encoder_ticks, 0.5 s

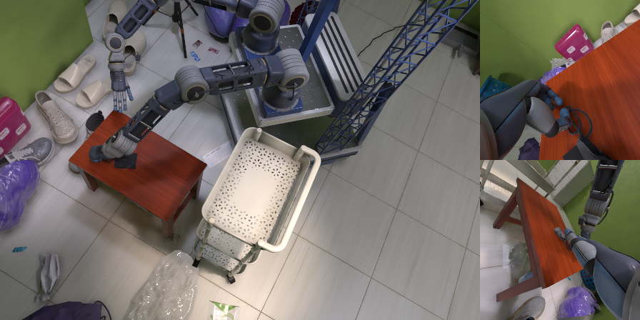R joints 36 88 65 73 -29 43 -79, 785 -49 421, 3 17 -98, 15 97 17, 27, tips 47 87 62, 22 122 80, 4 131 84, -14 119 85. L joints 0 82 -18 53 -102 -27 98, 913 171 357, 1 0 -100, -95 31 -1, 3, tips 15 -28 91, 15 -51 92, 5 -37 62, -9 -34 55. Torso joints 177. Camera 794 878 1842, -25 -35 -90, -95 28 16
2460,3053,2783,2874,1723,2541,1147,27,47,87,62,22,122,80,4,131,84,-14,119,85,2047,2979,1845,2650,890,1740,3162,3,15,-28,91,15,-51,92,5,-37,62,-9,-34,55,177

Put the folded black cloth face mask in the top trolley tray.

2460,3053,2783,2874,1723,2541,1147,26,47,87,62,22,122,80,4,130,85,-15,121,82,2052,2971,1858,2670,901,1744,3134,7,15,-26,91,15,-54,92,5,-37,63,-9,-34,55,177
